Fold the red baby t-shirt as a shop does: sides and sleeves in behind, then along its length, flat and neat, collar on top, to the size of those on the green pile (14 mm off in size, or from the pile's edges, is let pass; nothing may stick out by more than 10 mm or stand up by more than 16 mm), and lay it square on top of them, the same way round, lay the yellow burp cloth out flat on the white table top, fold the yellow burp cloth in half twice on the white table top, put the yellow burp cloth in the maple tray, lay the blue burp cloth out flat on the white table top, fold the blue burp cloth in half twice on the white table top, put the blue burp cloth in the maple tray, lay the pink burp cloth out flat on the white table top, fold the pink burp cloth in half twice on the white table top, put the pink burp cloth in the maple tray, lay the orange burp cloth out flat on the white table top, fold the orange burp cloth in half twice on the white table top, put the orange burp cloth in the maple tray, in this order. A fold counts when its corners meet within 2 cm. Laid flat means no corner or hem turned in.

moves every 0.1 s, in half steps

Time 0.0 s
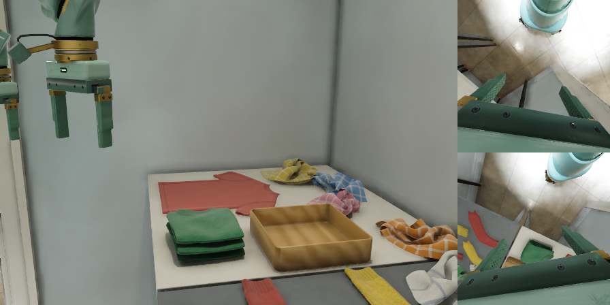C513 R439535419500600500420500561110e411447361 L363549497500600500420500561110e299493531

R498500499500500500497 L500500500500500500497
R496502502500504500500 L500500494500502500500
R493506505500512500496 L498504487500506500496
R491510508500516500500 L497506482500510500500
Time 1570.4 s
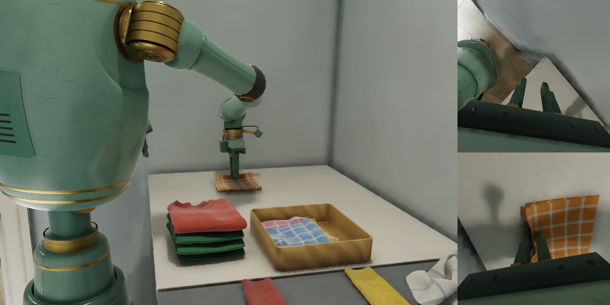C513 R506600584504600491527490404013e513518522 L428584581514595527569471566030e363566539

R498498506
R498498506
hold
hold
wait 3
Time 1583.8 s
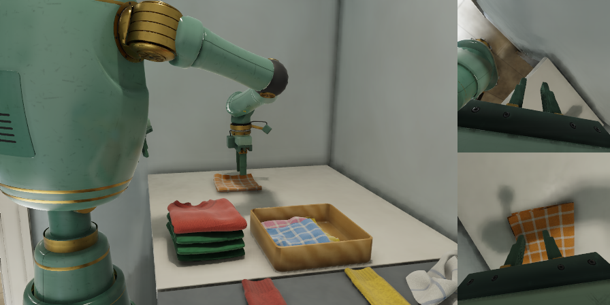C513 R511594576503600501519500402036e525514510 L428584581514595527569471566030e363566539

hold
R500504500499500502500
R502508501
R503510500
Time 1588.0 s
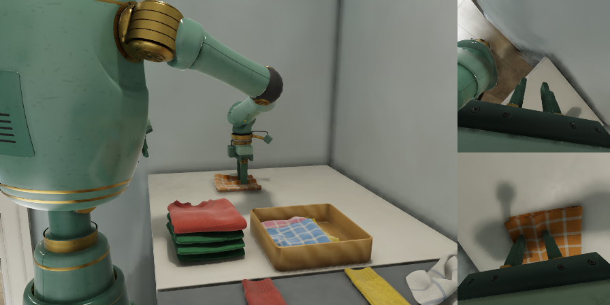C513 R512602577502600501519501402037e522518511 L428584580514595527569471566030e363566539

hold
hold
hold
R500504497
hold
hold
R500506497
hold
hold
R500504497
hold
R500506497
hold
hold
R500504497
hold
R500506497
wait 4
R500504497
hold
hold
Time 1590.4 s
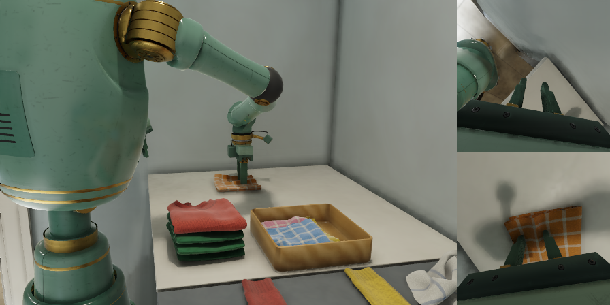C513 R512602577502600501519501402037e522518511 L428584580514595527569471566030e363566539

R500506497
hold
hold
R500504497
hold
R500506497
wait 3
R500504497
hold
hold
R500506497
hold
hold
R500504497
R500504497500500500496
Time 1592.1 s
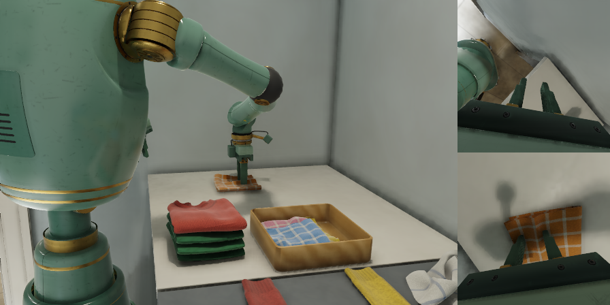C513 R512602576502600501519501402037e522518511 L428584581514595527569471566030e363566539

R500506497
hold
R500504497497500500497
hold
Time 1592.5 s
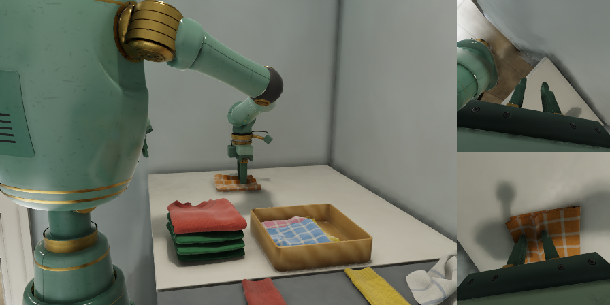C513 R512602577502600501519501402030e522519511 L428584581514595527569471566030e363565539

R500506497
R501506496498500499497
hold
R501504496498500499497
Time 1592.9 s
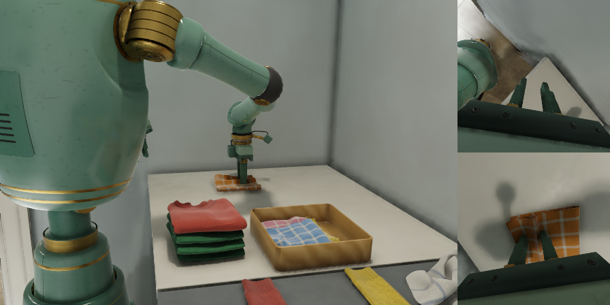C513 R512602577502600501519501402025e522519511 L428584581514595527569471566030e363565539

hold
R500506497499500502497
hold
R500506494498500499497
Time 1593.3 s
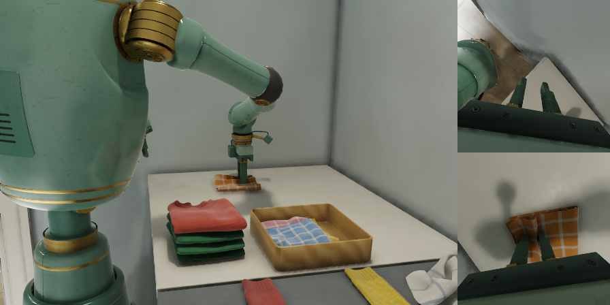C513 R512602577501600501519501402019e522519511 L428584580514595527569471566030e363565539

hold
R500504497497500500496
hold
R500506497
hold
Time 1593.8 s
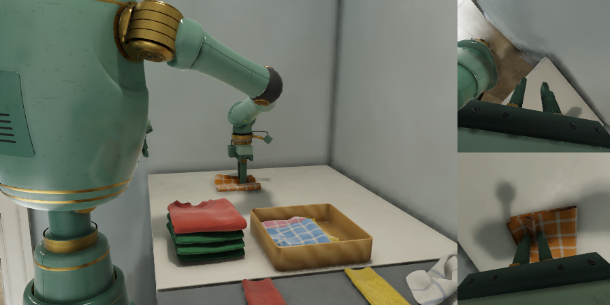C513 R512602577501600501519501402016e522519511 L428584581514595527569471566030e363566539

R501504496500500500496
hold
R500506497
hold
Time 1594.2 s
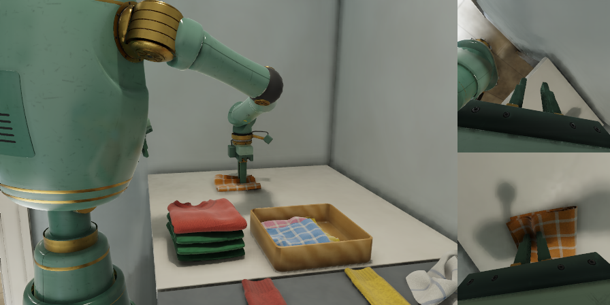C513 R512602577501600501519501402013e522519510 L428584581514595527569471566030e363565539

R500506497498500499497
R500506497498500499497
R501504496498500499497
hold
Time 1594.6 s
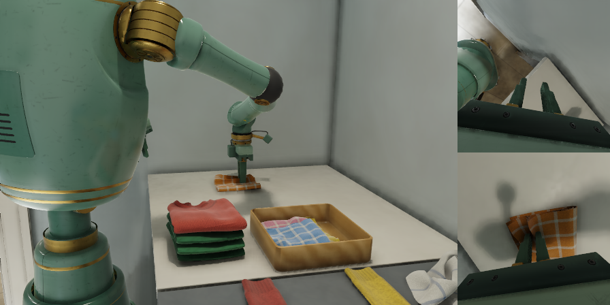C513 R512602577502600501519501402010e522518510 L428584581514595527569471566030e363565539

R501506496
hold
R500506497499500502497
R500506497499500502506
R500504497498500499497
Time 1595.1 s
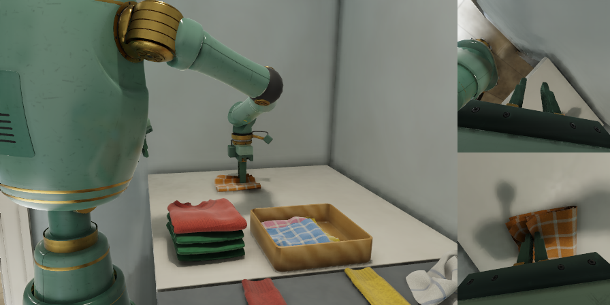C513 R512602576501600501519501402005e522519510 L428584581514595527569471566030e363566539

hold
hold
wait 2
R500504497500500500506
hold
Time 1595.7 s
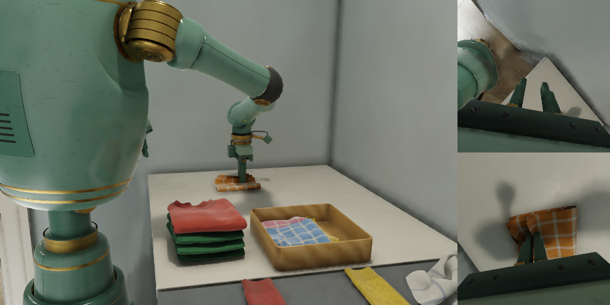C513 R512602576502600501519501402005e522519510 L428584581514595527569471566030e363566539

hold
R500504497499498502514
R500504497499498502505
R501504498498500499496
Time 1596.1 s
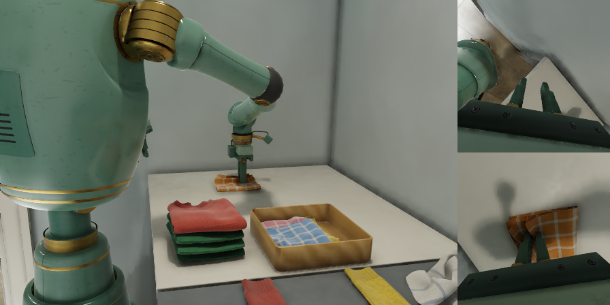C513 R512602576501600501520501402010e522519510 L428584581514595527569471566030e363566539

R501504498498500499497
R500504497500500500496
hold
R500504497500500500504
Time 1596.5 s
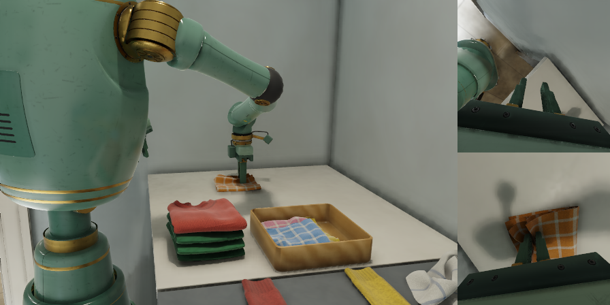C513 R512602576502600501520501402012e523519510 L428584581514595527569471566030e363566539

hold
R500504500498500499505
hold
R498504499500500500504
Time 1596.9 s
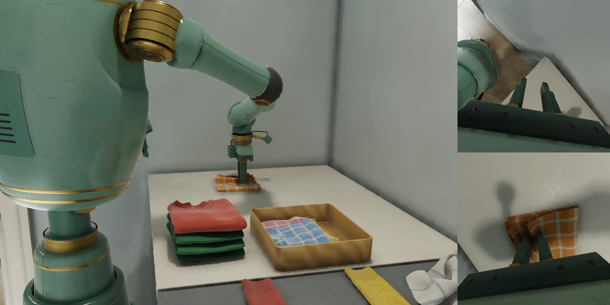C513 R512602576502600501520500402020e522519511 L428584580514595527569471566030e363565539

hold
R500504497500500500504
hold
R500504500499500502505
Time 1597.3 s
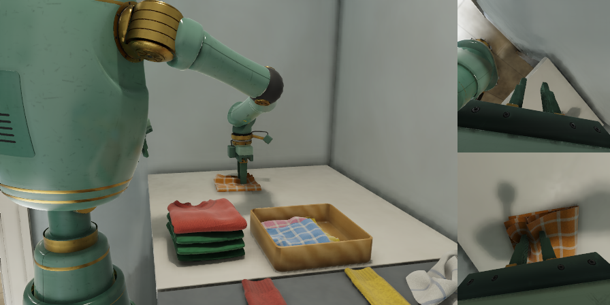C513 R512602576502600501520501402028e523519510 L428584581514595527569471566030e363566539

hold
R498506499498500499504
hold
R498504499500500500504
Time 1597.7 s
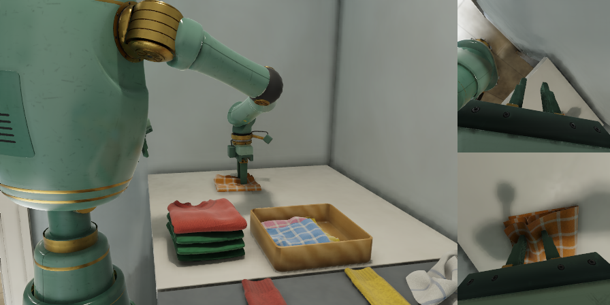C513 R512602576502600501520501402035e522519510 L428584580514595527569471566030e363565539

hold
R500504500500500500505
hold
R500504497498500499504
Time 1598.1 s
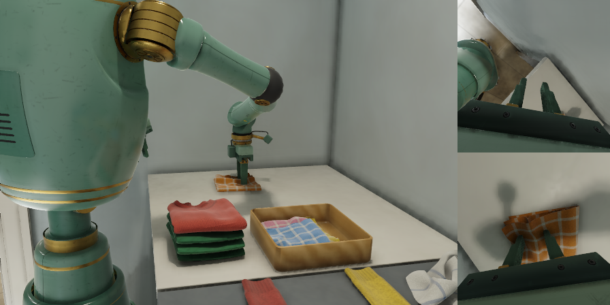C513 R512602576502600501520501402044e523519510 L428584580514595527569471566030e363566539

hold
R498504499499500502504
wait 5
R501504498
hold
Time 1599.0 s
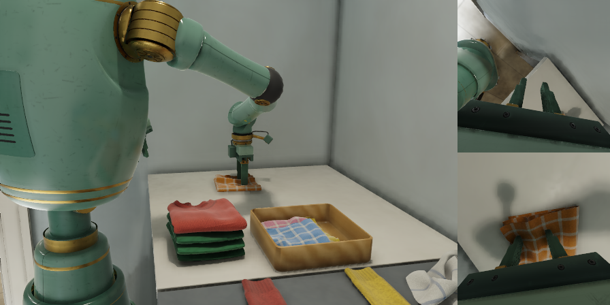C513 R512602576501600501520501402048e523519510 L428584580514595527569471566030e363566539

R502504494
R504504493
R505502494
R506502492
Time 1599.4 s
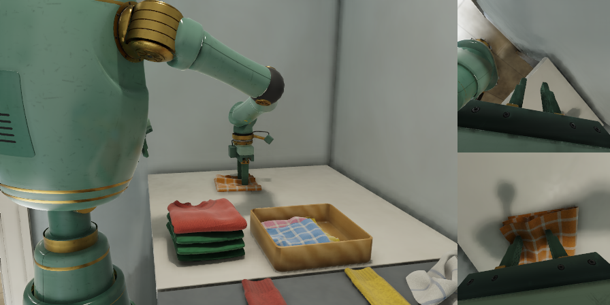C513 R512602575501600501520501402048e523519510 L428584581514595527569471566030e362566539

R506504492
R504504493
R502502494
hold
hold
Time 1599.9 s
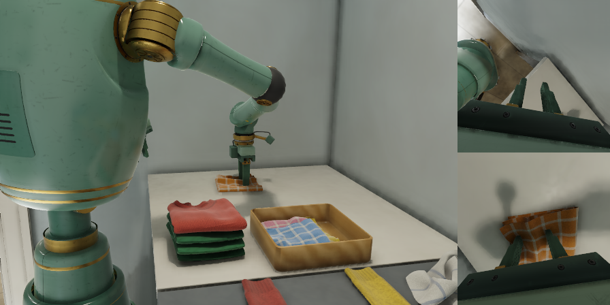C513 R513602575501600501520501402048e524518509 L428584581514595527569471566030e363566539

hold
R501498496
R501492496498500499500
R501484498
R500480500498500499500
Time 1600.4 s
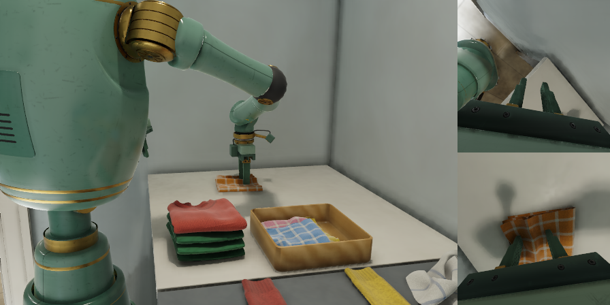C513 R513600574502600501520500402048e524517508 L428584581514595527569471566030e363566539

R498478499
R500478497
R500480494
R498482493500500500496
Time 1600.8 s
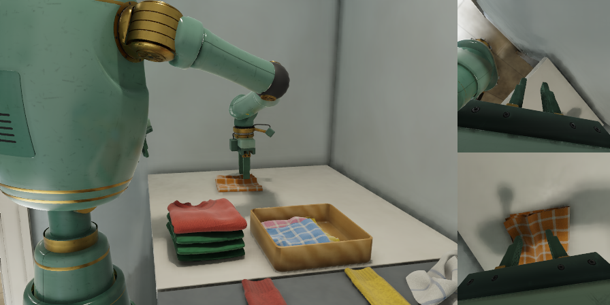C513 R513596574502600500520500402048e526515507 L428584581514595527569471566030e363566539

R497484495
R497486495
R500492497500500500496
hold
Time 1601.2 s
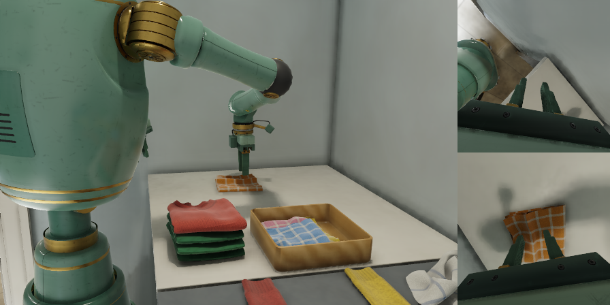C513 R513593573502600500520500402040e527514506 L428584581514595527569471566030e363565539

hold
hold
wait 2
R500502503500494500500
R503504505500488500496
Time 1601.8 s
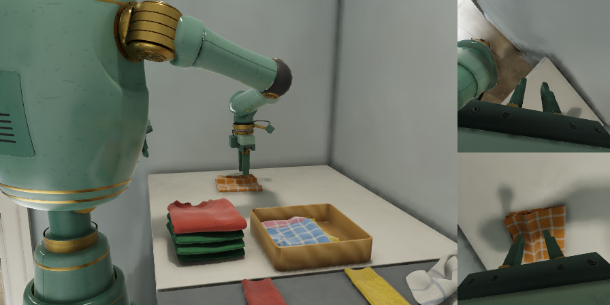C513 R513594573502600500521500402040e527514507 L428584581514595527569471566030e363566539

R505506510500486500500
R508506512500484500500
R508506512500482500506
R505508512500482500500
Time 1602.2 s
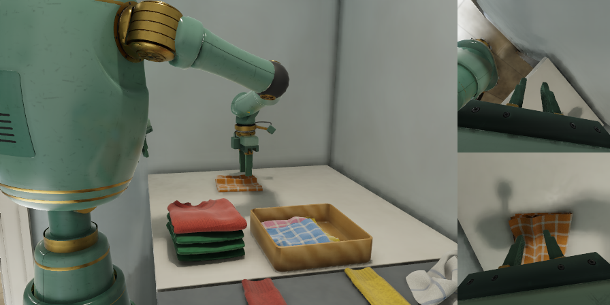C513 R515595576502600500533500406040e525515508 L428584581514595527569471566030e363566539

R505508510500484500500
R505504507502486501496
hold
R500500500
